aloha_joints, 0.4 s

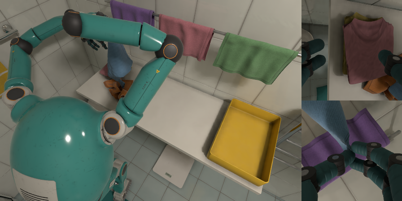R joints 162 65 -67 120 86 -103 32, 427 -86 1292, 89 2 -46, 26 81 52, 0, tips 0 -5 142, 12 8 145, -12 3 144. L joints 116 64 -67 83 -74 77 -57, 621 121 1010, 20 -40 -90, -27 -90 34, 70, tips 0 44 146, 12 -43 147, -12 -43 147. Torso joints 384. Base. Camera -203 -448 1667, 58 17 -79, 26 -97 -2
[2.026, 1.110, -1.161, 1.443, -1.291, 1.352, -0.992, 0.55, 0.000, 0.044, 0.146, 0.012, -0.043, 0.147, -0.012, -0.043, 0.147, 2.826, 1.140, -1.164, 2.101, 1.495, -1.806, 0.563, 0.00, 0.000, -0.005, 0.142, 0.012, 0.008, 0.145, -0.012, 0.003, 0.144, 0.384, 0.000, 0.000, 0.000]

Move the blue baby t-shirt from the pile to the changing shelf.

[2.027, 1.111, -1.161, 1.444, -1.291, 1.353, -0.991, 0.56, 0.000, 0.044, 0.146, 0.012, -0.043, 0.147, -0.012, -0.043, 0.147, 2.839, 1.144, -1.156, 2.094, 1.504, -1.820, 0.561, 0.00, 0.000, 0.004, 0.138, 0.012, -0.002, 0.141, -0.012, -0.002, 0.141, 0.384, 0.000, 0.000, 0.000]
